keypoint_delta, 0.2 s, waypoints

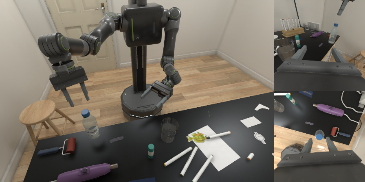R -238 356 369, 13 97 -20, -84 0 -55, 48. L 48 478 475, -70 17 -70, -71 0 71, 90. Camera 594, -3 65 76, 100 4 0

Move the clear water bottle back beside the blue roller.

R500490500500499500500499500 L500500500
